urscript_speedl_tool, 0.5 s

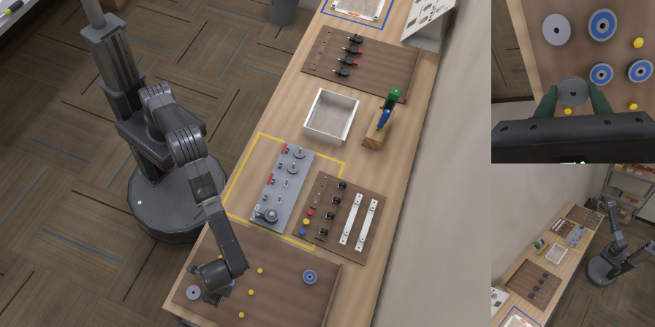R -82 1324 283, 0 100 0, 40 0 92, 49. Base. Camera 2189, 0 86 50, 100 0 0

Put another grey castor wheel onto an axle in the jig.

speedl(in_tool([-0.024, 0.231, -0.036, 0.00, 0.00, 0.00]), a=5)
rq_move(172)
set_base([0.000, 0.000, 0.000])
